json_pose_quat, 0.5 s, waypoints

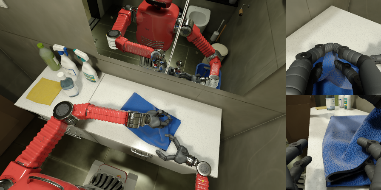R 464 -303 50, 23 95 -20, 97 -25 -3, 89, tips 18 -54 147, 18 51 147, -18 51 147, -18 -52 147. L 587 -281 133, 46 -69 -56, -83 -56 1, 0, tips 19 4 147, 18 -6 148, -18 -8 147, -18 8 148. Camera 257 -206 922, 48 11 -87, 32 -95 5
{"right": {"position": [0.464, -0.303, 0.050], "rotation": [0.400, -0.617, -0.467, -0.492], "gripper": 0.089, "thumb": [0.018, -0.054, 0.147], "index": [0.018, 0.051, 0.147], "middle": [-0.018, 0.051, 0.147], "ring": [-0.018, -0.052, 0.147]}, "left": {"position": [0.587, -0.281, 0.133], "rotation": [0.224, 0.779, -0.415, 0.413], "gripper": 0.000, "thumb": [0.019, 0.004, 0.147], "index": [0.018, -0.006, 0.148], "middle": [-0.018, -0.008, 0.147], "ring": [-0.018, 0.008, 0.148]}}

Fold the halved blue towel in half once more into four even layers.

{"right": {"position": [0.453, -0.307, 0.050], "rotation": [0.400, -0.616, -0.467, -0.493], "gripper": 0.073, "thumb": [0.018, -0.046, 0.147], "index": [0.018, 0.042, 0.147], "middle": [-0.018, 0.042, 0.147], "ring": [-0.018, -0.043, 0.147]}, "left": {"position": [0.587, -0.281, 0.134], "thumb": [0.019, -0.022, 0.131], "index": [0.018, 0.034, 0.119], "middle": [-0.018, 0.032, 0.120], "ring": [-0.018, -0.031, 0.121]}}
